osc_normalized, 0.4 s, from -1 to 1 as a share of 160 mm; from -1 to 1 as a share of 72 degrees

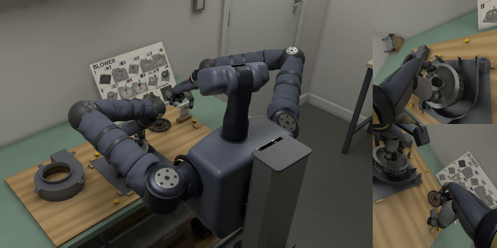R 543 -196 184, 0 0 -100, 83 56 0, 18, tips 17 23 106, 17 70 108, 6 43 74, -10 40 66, -21 39 60. L 528 56 112, 1 -1 -100, -73 -68 0, 48, tips 15 -15 125, 24 -78 125, 7 -78 125, -10 -41 66, -22 -39 59. Base. Camera -538 649 1050, 64 -52 -57, -62 -79 2

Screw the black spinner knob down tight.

[0.000, 0.000, 0.000, 0.000, 0.000, 0.000, 0.61, 0.000, 0.000, 0.000, 0.000, 0.000, 0.000, 0.000, 0.000, 0.000, 0.000, 0.000, 0.000, 0.000, 0.000, 0.000, 0.000, 0.005, 0.002, 0.003, 0.003, 0.164, 0.00, 0.000, 0.000, 0.000, 0.000, 0.000, 0.000, 0.000, 0.000, 0.000, 0.000, 0.000, 0.000, 0.000, 0.000, 0.000, 0.000, 0.000, 0.000]
